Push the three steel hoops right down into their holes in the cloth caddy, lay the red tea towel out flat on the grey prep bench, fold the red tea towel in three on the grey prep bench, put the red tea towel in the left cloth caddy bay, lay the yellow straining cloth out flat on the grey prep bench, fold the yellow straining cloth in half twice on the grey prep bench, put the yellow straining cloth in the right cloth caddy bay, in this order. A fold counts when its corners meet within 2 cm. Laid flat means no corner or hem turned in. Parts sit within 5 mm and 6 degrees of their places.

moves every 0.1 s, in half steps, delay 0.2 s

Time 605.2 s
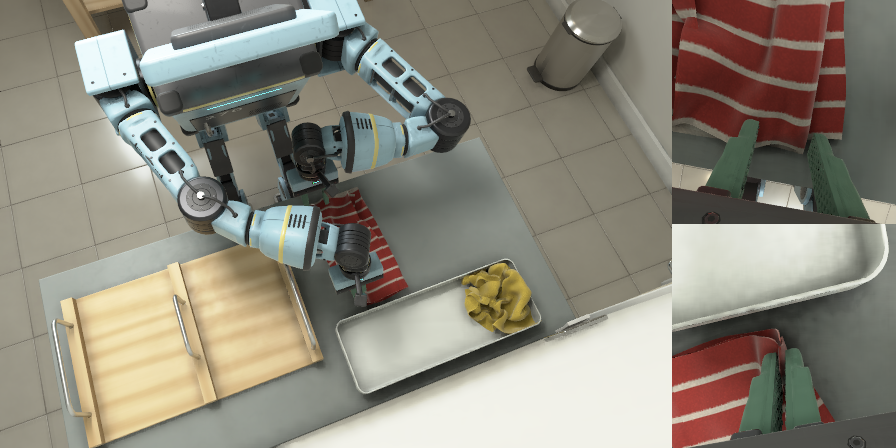C569 R530797315513596476407504464005e447742347 L503795372510597478407501464039e573745400

L497502497501500498500
hold
hold
hold
L496510505498500506494
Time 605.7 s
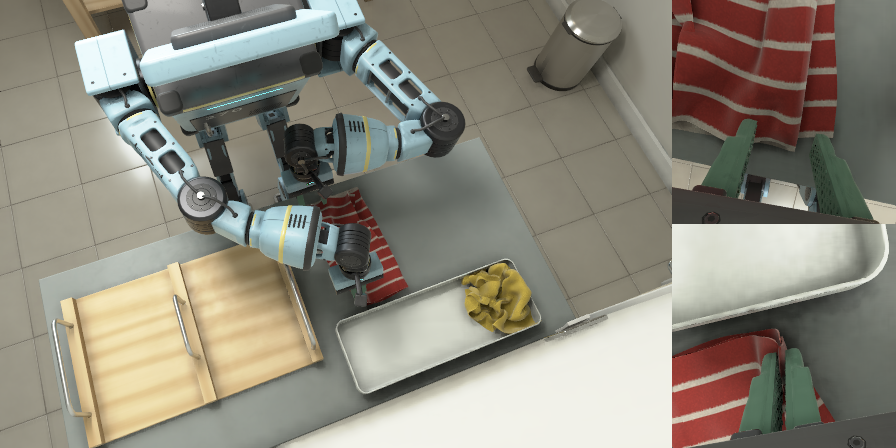C569 R530797315513596476407504464005e447742347 L502794371513597479407505464043e570744397

L491520507496500509500
L493528506497500507494
L497528503
L499524502
L501516498
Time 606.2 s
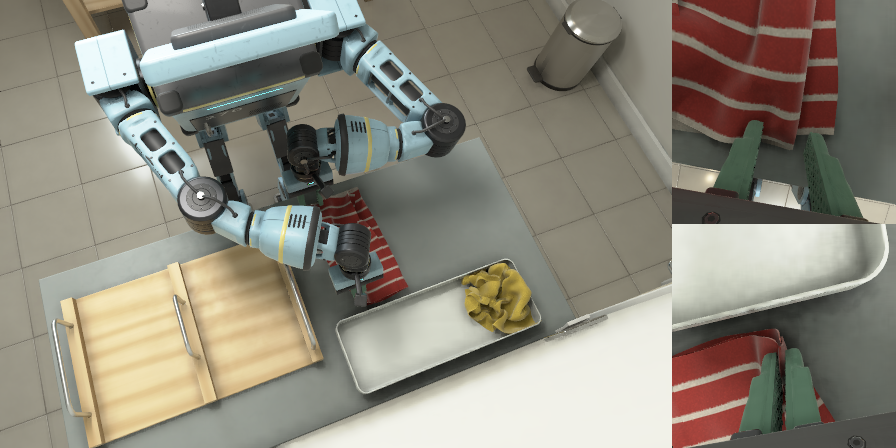C569 R530797315513596476407504464005e447742347 L500799372509597477407500464033e571748398

hold
L500502500
L500500500500500500494
hold
L498500499
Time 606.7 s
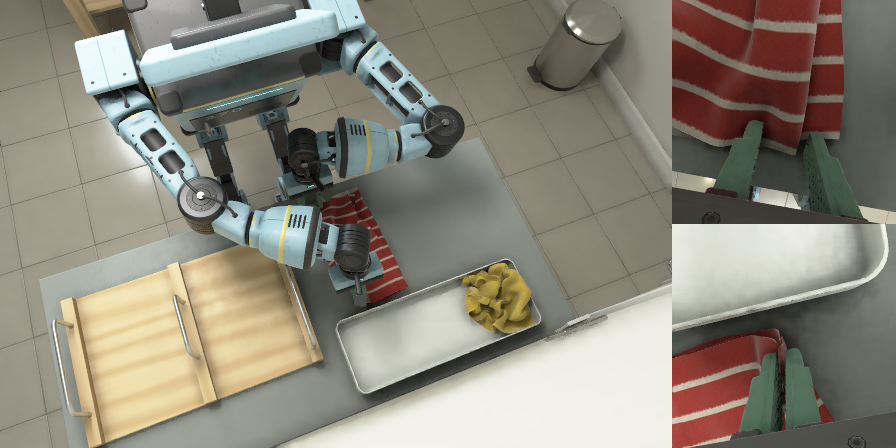C569 R529797315513596476407504464005e447742347 L500801372509597477407500464033e571750399

L498500499500500500494
hold
L500500500500500500497
hold
hold
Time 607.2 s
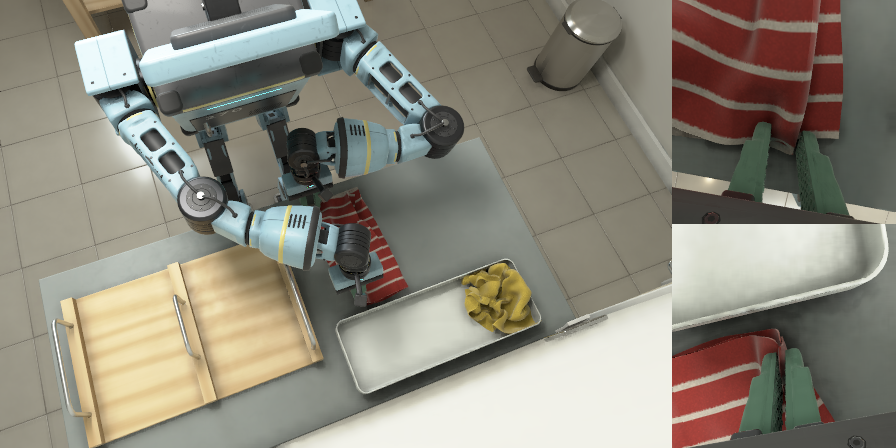C569 R529797315513596476407504464005e447742347 L500801372509597477407500464018e571750399

L500500500500500500494
hold
L500500500500500500496
hold
L500502500500500500497
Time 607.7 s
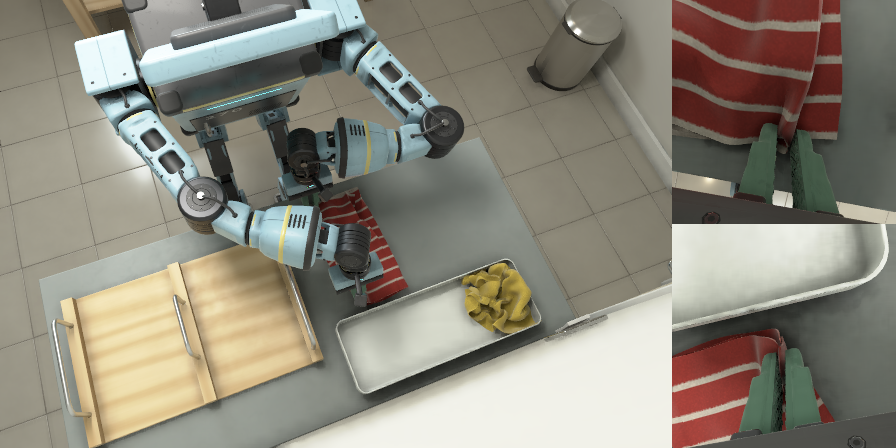C569 R529797315513596476407504464005e447742347 L500801372509597477407500464008e571750399

hold
hold
hold
L500502500500500500497
L499494497500500500504
L496490494502500501504e498486495
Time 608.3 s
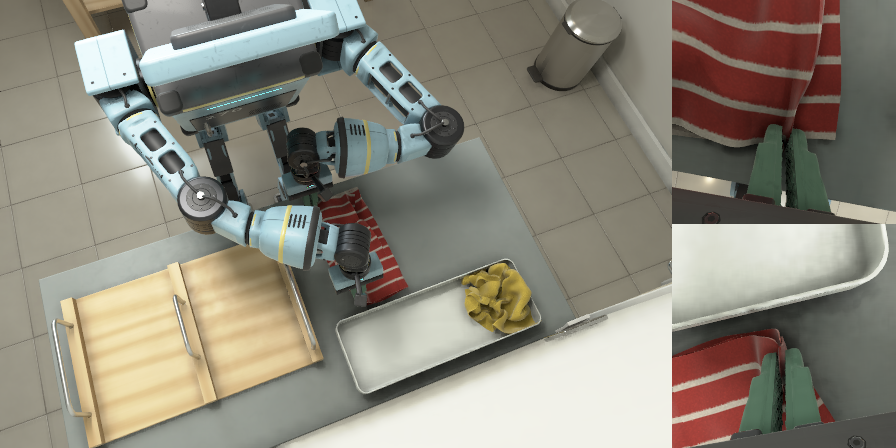C569 R529797315513596476407504464005e447742347 L500801372509597477407500464005e571750398

L488484487500500500504
L482480480
L478486474500500500500
L478496474
L485504484
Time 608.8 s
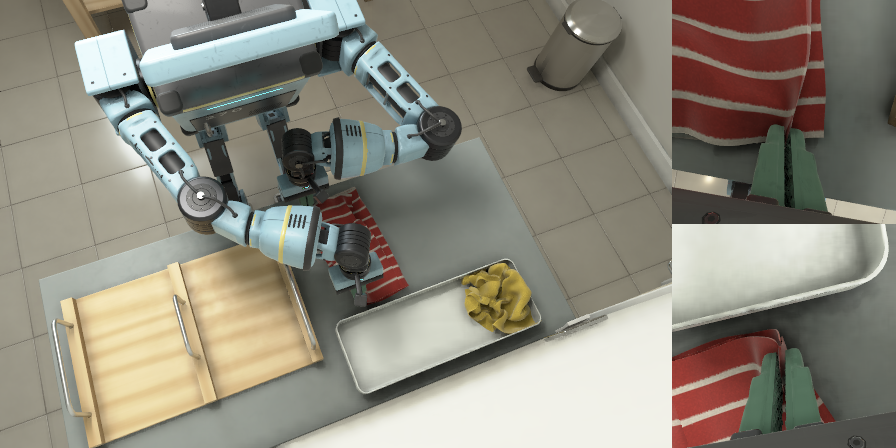C569 R529797315513596476407504464005e447742347 L498798369509597477407500464003e569747396

L493510491
L499514497
L502516501
L502510501
hold
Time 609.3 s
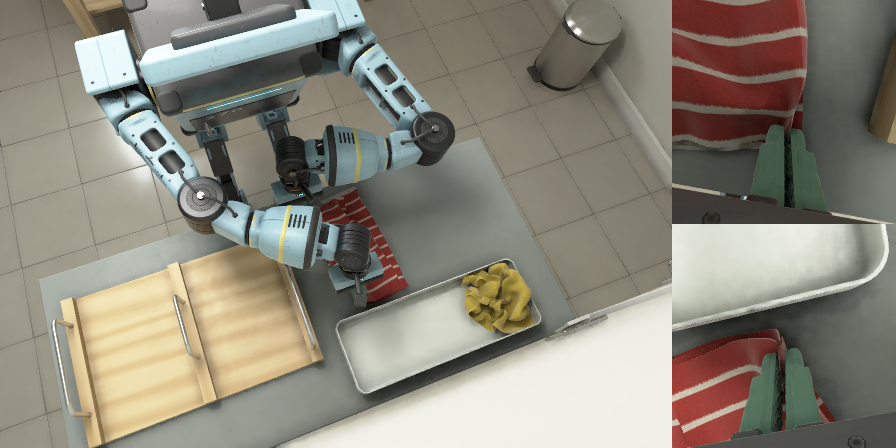C569 R530797315513596476407504464005e447742347 L495799366509597477407500464003e565748393

hold
L504500500504500489514
L509500499508500479519
L509498499509500478500e473474477
L513494501507500481514
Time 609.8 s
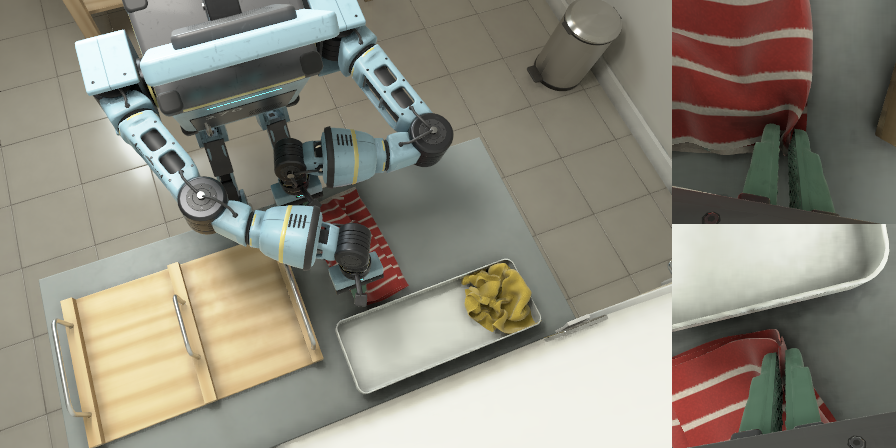C569 R530797315513596476407504464005e447742347 L495800366514597479407506464016e564748392

L515496499e496478494
L515502499501500498503
L513508499498500506500
L507510498495500513500
L502514501494500515500
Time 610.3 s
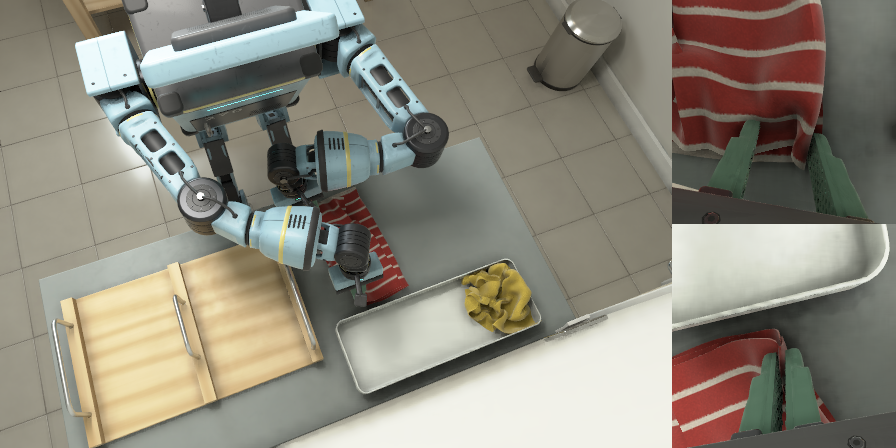C569 R530797315513596476407504464005e447742347 L499800365524596483408516465038e561743389

L499512502496500511500
L500506500498500506500
L500504500499500502495
L502504501
L505504504501500498494
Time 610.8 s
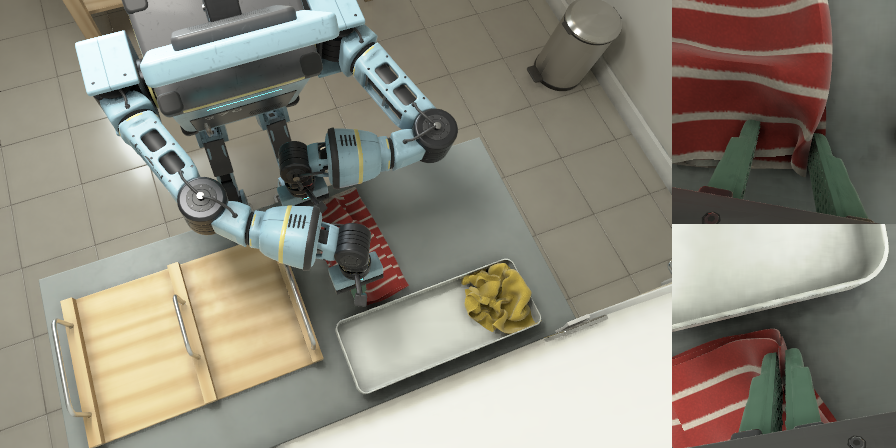C569 R529797315513596476407504464005e447742347 L500802365515597479407506464038e567746394

L507504505503500497500
L507504503503500497494
L507504503501500496500
L507504503502500494494
L507506503502500494500
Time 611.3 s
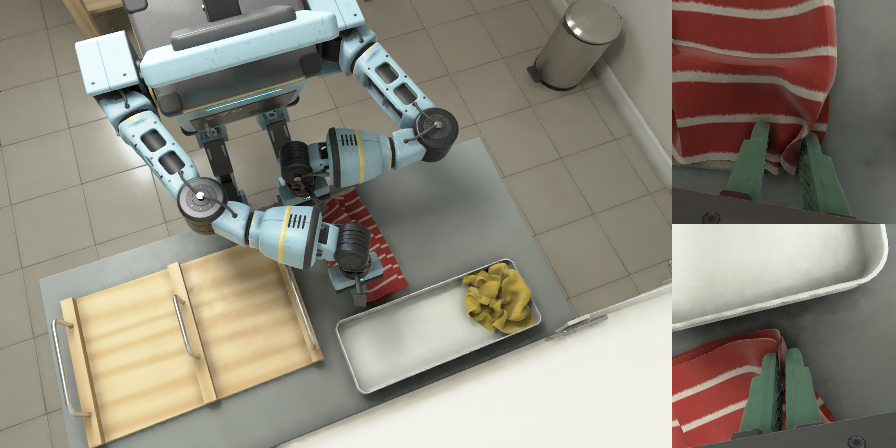C569 R529797315513596476407504464005e447742347 L501802366516597480407508464023e567746394

L507506503502500494494
L509504504503500493500
L507504505504500495497
L505504504503500497500
L504504501501500498497
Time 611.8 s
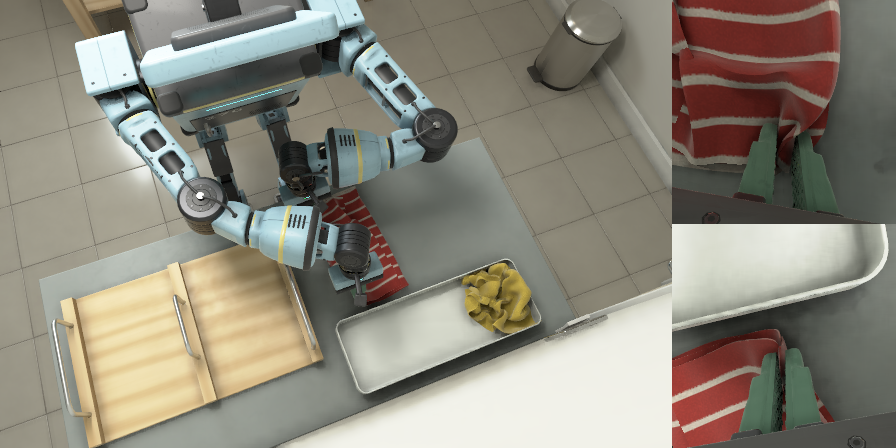C569 R529797315513596476407504464005e447742347 L502802367520596481407513464011e567745393

L502504501501500498500
L502504501501500498497
hold
L502506501
hold
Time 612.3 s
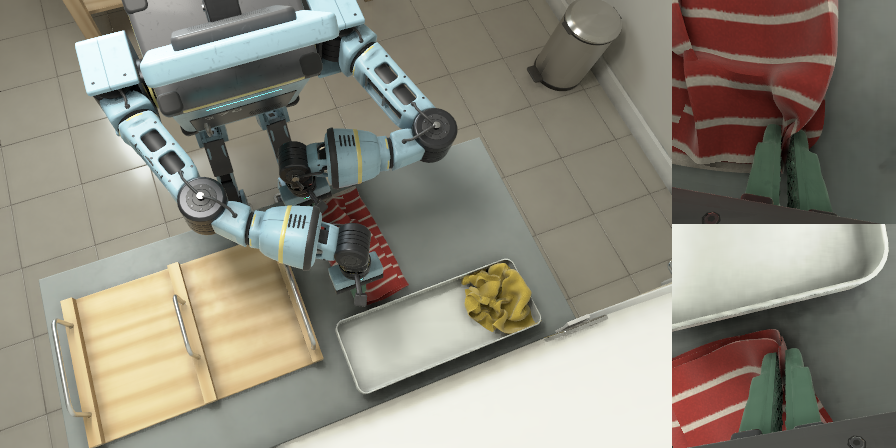C569 R529797315513596476407504464005e447742347 L503802367521596482408514464007e566745393

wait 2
R502498501 L503498503499500502500
R503494503 L505492504
R505488504 L505484504499500504500
R505486504 L507478505497500507500
R506484502 L510472506496500509500
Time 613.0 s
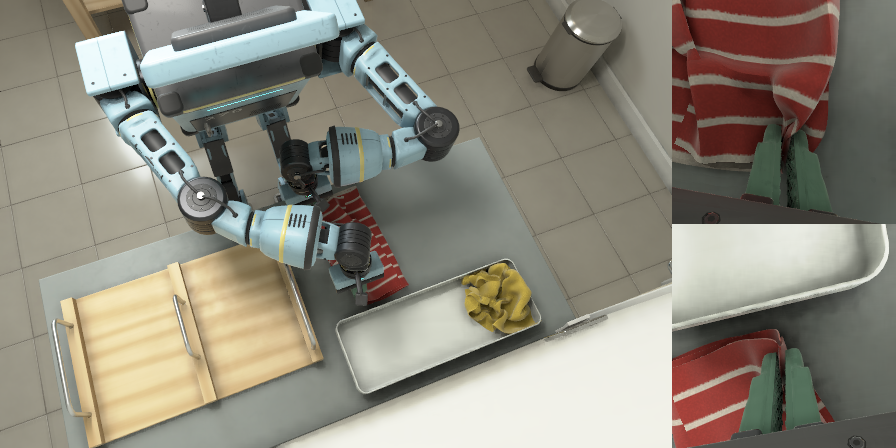C569 R530797316513596476407504464005e448742347 L503801367520596481407512464007e567745394

R508480501 L512468507498500510500
R514472503500500496500 L516462508499500508500
R518466505499500491500 L520458510498500506500e523472528
R519464507499500491500 L522456510499500504500
R519462507502500490500 L523458513499500504500
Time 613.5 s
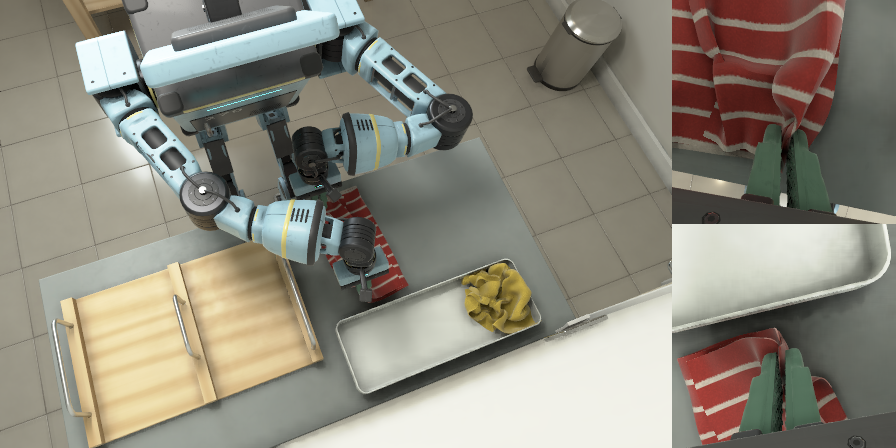C569 R532791316514596476407505464005e449739349 L506793369513597479407505464006e574741400

R517468506502502490500 L521466512499500504500
R512470502499502491500 L515468510499500504500
R509478504 L512474509
R507482503501500498500e507502505 L509478505
R506490502 L505488504
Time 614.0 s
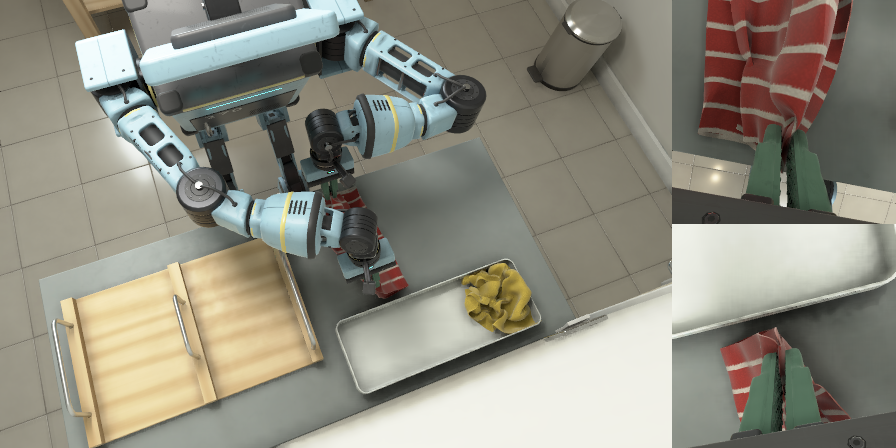C569 R537782318523594475407513465005e449735349 L512782372509597477407500464006e580735408

hold
hold
hold
hold
hold
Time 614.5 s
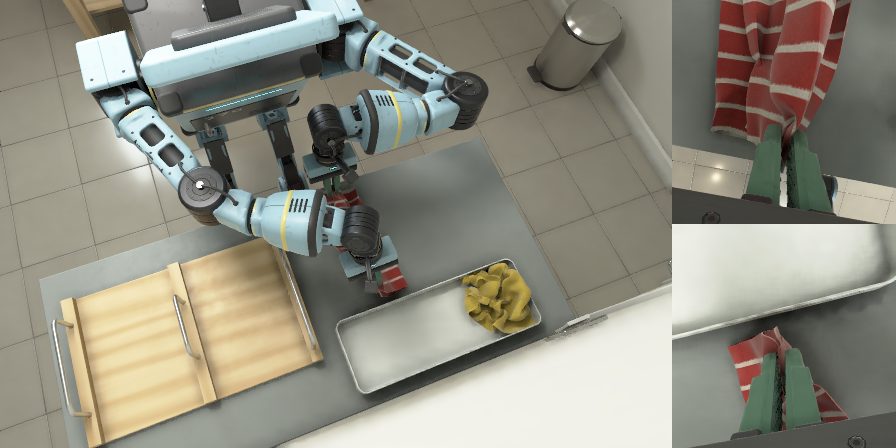C569 R538780318523594476407514465005e450735350 L513779373509597477407500464006e581734409

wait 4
R501488498501500496500 L500488500499500502500
R501474498500500494500 L503476499499500504500
R501466498501500492500 L506468500498500506500
R502462501502500488500 L506462500497500507500
R501456498504500484500 L506458500496500509500e512480524
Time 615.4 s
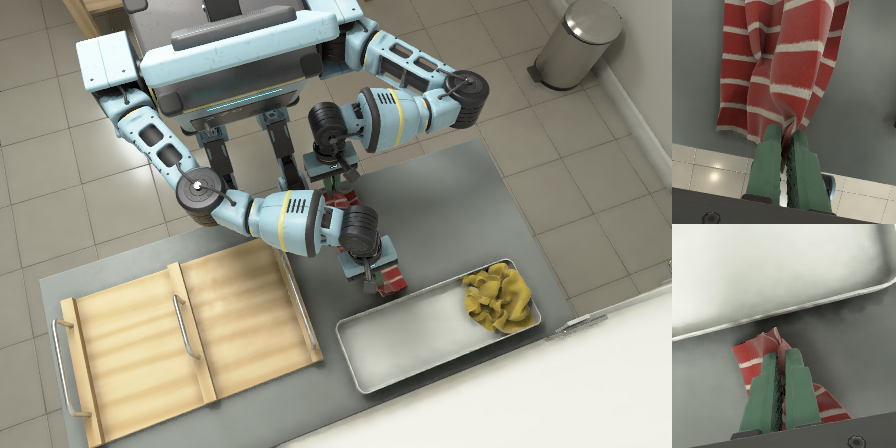C569 R538778318525594476408516465005e449734349 L513778373508597477407499464006e581733410

R500452496505500482500 L504454500496500511497
R498448493505500482500 L504448500496500511500
R499446491503502482500 L505446498496500511500
R497446490501502487500 L500444494498500510500
R495446490498502493500 L495444490501500509500
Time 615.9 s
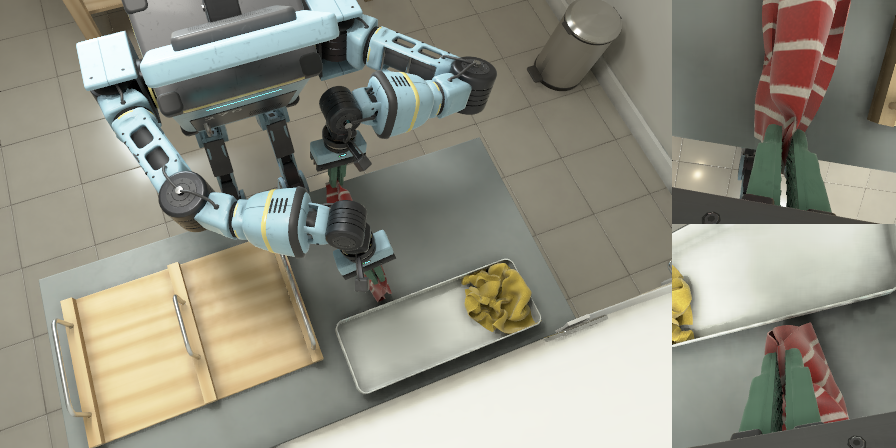C569 R538765317538590479411530466005e443730344 L515765373499596473407489464006e585729416

R494446487496502494500 L494446489502500507500
R493448485495502496500 L494448489500500506500
R493448485495502496500 L490450486500500506500
R490450486496502494500 L487452484502502507500e485474488
R486454482495502496500 L486454482
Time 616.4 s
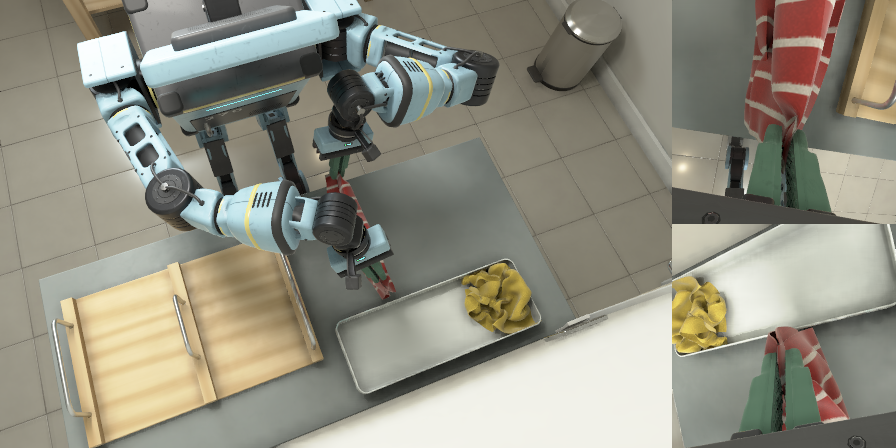C569 R536750314545586476413536467005e439724343 L514750371492596473408482464006e584723417

R483458478496502500500 L484456481501500503500
R485460477 L481462482504500501500
R485464477497502503500 L483466483
R484468479495502502500 L485470484502500501500
R485472484 L487472484502500501500
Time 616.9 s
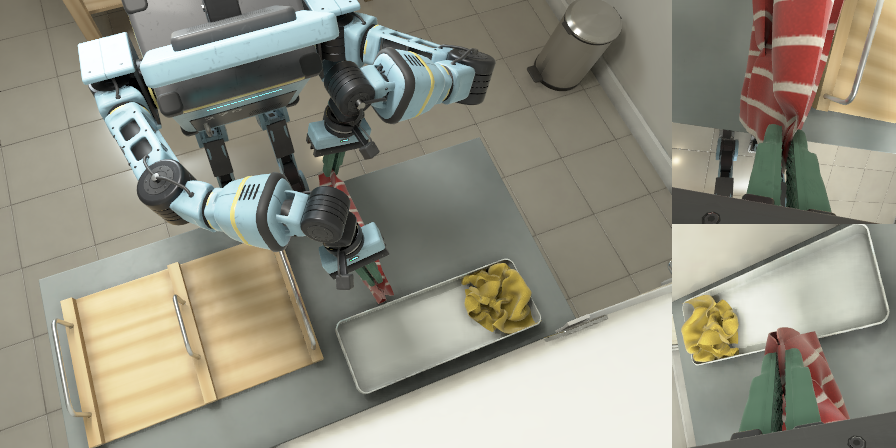C569 R533738309546585473413536467005e438718344 L510738366488596475409479465006e579717412

R487476484496500500500 L486476486
R490482488 L487482489
R495490492
L498498499
hold
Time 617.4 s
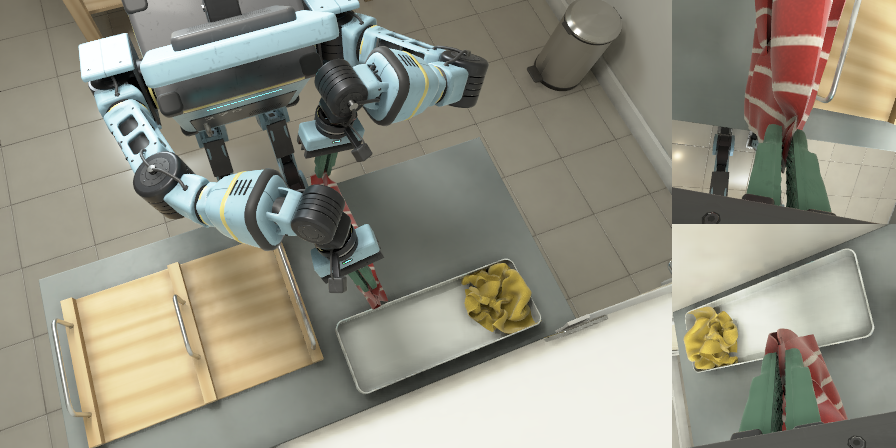C569 R529731305544584470412534466005e437713345 L506731362488596476409480465006e574712407

hold
hold
hold
hold
hold
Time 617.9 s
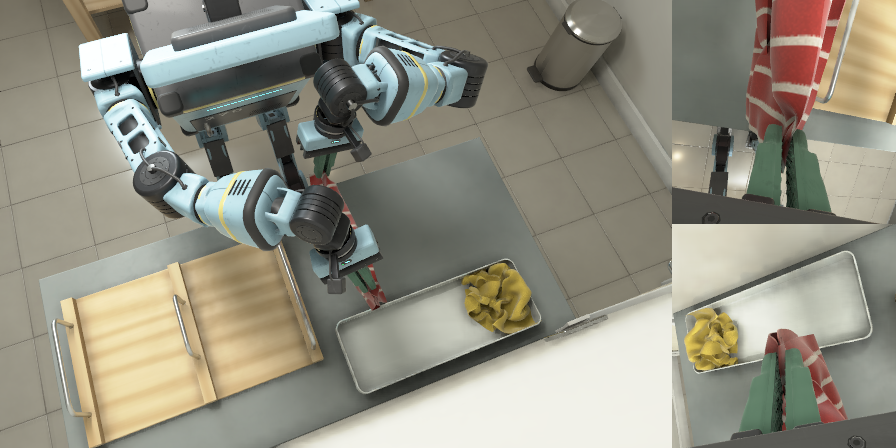C569 R529730304544584470412534466005e437713346 L506730361488596476409480465006e573712407

hold
hold
hold
hold
hold
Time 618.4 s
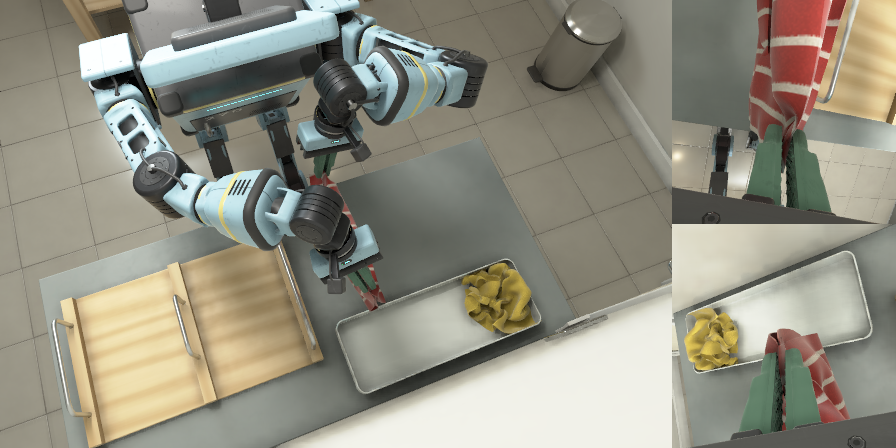C569 R529730304544584470412534466005e437713346 L506730361488596476409480465006e573712407

hold
hold
hold
B500497500
B500490500
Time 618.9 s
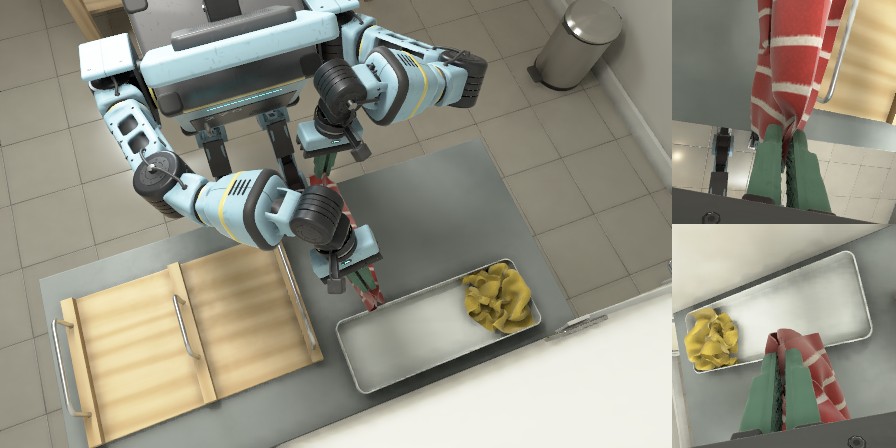C569 R529730304544584470412534466005e437713346 L506730361488596476409480465006e573712407

B500482500
B500476499
B500471499
B500469500
B500469500
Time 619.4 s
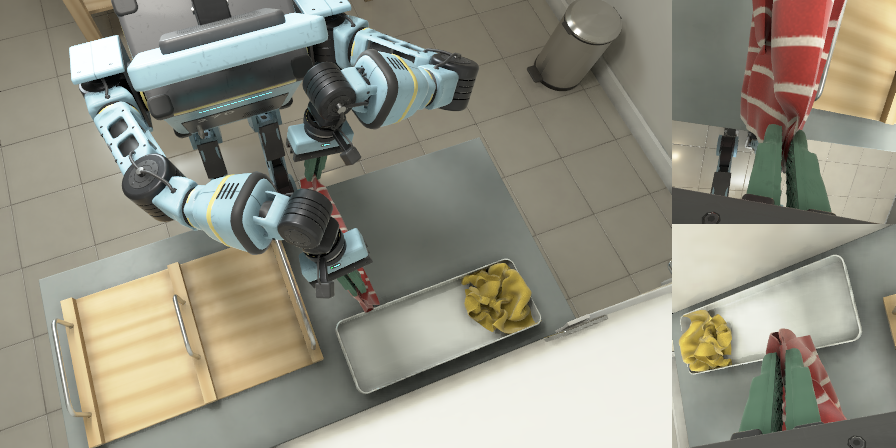C569 R524730302544584470412534466005e431713343 L501730360488596476409479465006e567712404

B500471499
B500476499
B500483500
B500491500
hold
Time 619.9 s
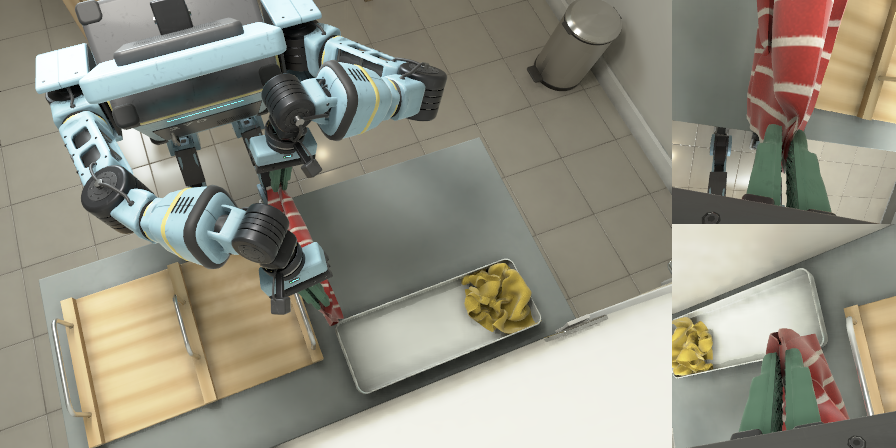C569 R508730296544584470412534466005e416713337 L485730353488596476409480465006e552712398

hold
hold
hold
hold
hold
